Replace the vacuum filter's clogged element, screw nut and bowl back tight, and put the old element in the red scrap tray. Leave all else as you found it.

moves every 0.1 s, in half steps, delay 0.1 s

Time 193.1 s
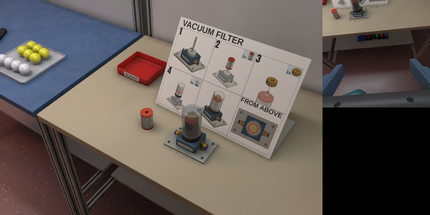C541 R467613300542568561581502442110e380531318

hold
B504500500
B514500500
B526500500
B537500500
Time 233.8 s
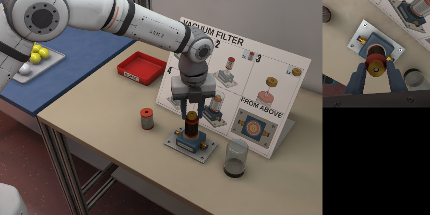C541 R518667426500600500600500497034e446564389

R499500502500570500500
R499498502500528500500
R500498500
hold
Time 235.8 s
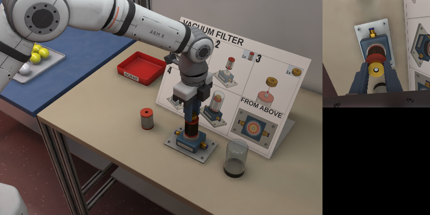C541 R518667426500600500560500580024e446564390

R500498500500382500500
R500498500500382500500
R498500499500382500500
R498500499500382500500
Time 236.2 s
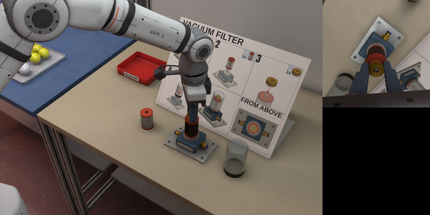C541 R519667426500600500480500598024e446564390

R498500499500382500500
R498500499500382500500
R498500499500382500500
R498500499500382500500
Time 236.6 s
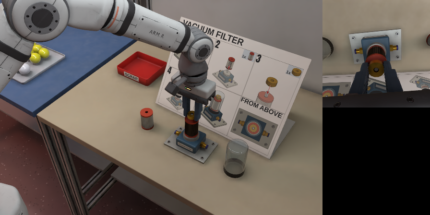C541 R519667426500600500414500550024e445563390

R498500499500382500500
R498500499500382500500
R498500499500382500500
R500500497500382500500
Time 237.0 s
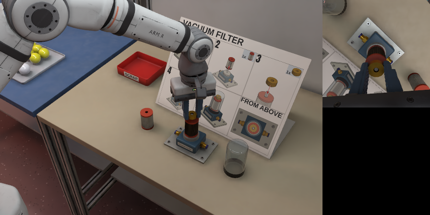C541 R519667427500600500405500469024e445563390

R501498498500382500500
R501498498500382500500
R501498498500382500500
R501498498500382500500
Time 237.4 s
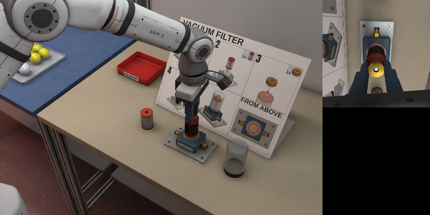C541 R518666427500600500460500408024e445563389

R501498498500388500500
R500498500500428500500
R500498500500472500500
hold
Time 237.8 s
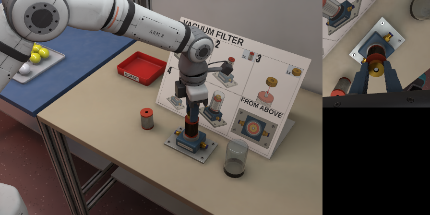C541 R518666426500600500522500403024e445563389

hold
R501498498500506500514
R501498498500518500510
R501498498500556500500
R500500500500592500500
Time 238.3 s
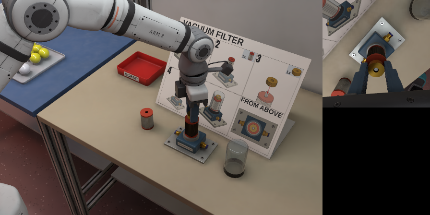C541 R518666426500600500518500402031e445563389

R500500500500612500500
R500500500500616500500
R500500500500618500500
R500500500500618500500
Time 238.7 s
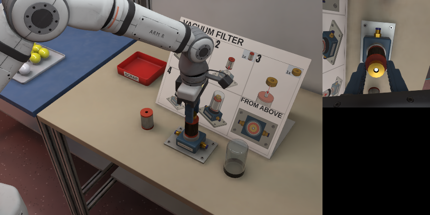C541 R519666426500600500447500415034e445563389

R499500502500616500500
R499500502499616502500
R498498499499616502500
R501500498500616500500
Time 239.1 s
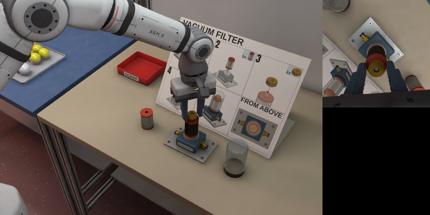C541 R519666427500600500402500482034e445564390

R501500498500618500500
R500500500500618500500
R499500502500616500500
R499498502500616500500
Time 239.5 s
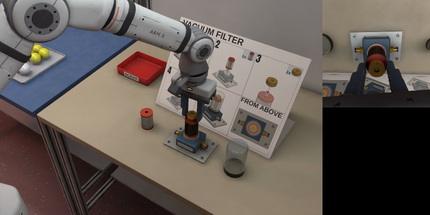C541 R519666426499600500421500562034e446564390

R500498500500616500500
R500498500500618500500
R500500500500618500500
R498500499500616500500
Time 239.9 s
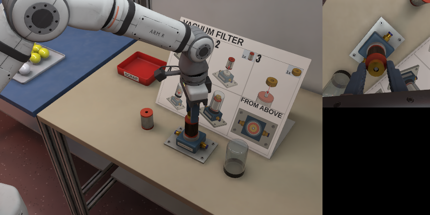C541 R519666426500600500493500600034e445563390

R498500499500616500500
R498500499500616500500
R500500500500616500500
R502500501500618500500
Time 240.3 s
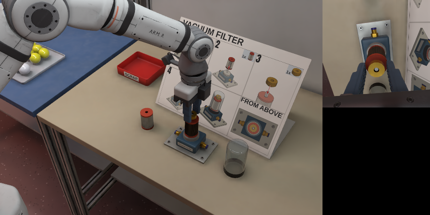C541 R518666426500600500569500572034e445563390

R502500501500618500500
R500498500500616500500
R498498499500616500500
R498500499500610500500
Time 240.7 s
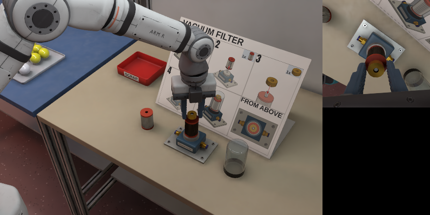C541 R518666426500600500600500497034e446564390

R500500500500570500500
R500500500500528500500
hold
hold
